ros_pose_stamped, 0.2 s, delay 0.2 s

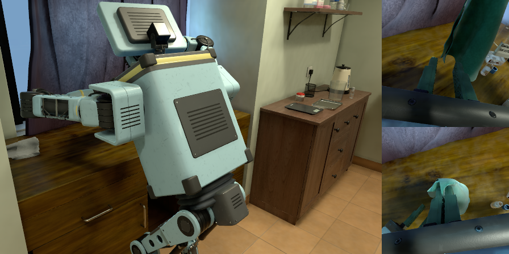R 533 -150 1102, 67 -1 -75, 0 -100 1, 2. L 525 -67 950, 68 -65 -35, -70 -72 0, 26. Base. Camera -731 745 1399, 63 -69 -36, -73 -69 4
right_pose: {position: {x: 0.5333, y: -0.1503, z: 1.1019}, orientation: {x: 0.934, y: 0.003, z: 0.357, w: 0.004}}
right_gripper: {position: 0.0019}
left_pose: {position: {x: 0.5255, y: -0.0671, z: 0.9502}, orientation: {x: 0.760, y: -0.309, z: 0.531, w: 0.213}}
left_gripper: {position: 0.0263}
base: {forward: 0.0000, left: 0.0000, turn_left: 0.000}

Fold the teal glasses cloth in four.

right_pose: {position: {x: 0.5332, y: -0.1503, z: 1.1018}, orientation: {x: 0.934, y: 0.003, z: 0.357, w: 0.004}}
right_gripper: {position: 0.0000}
left_pose: {position: {x: 0.5393, y: -0.0725, z: 0.9562}, orientation: {x: 0.758, y: -0.313, z: 0.529, w: 0.218}}
base: {forward: -0.0001, left: 0.0001, turn_left: 0.000}
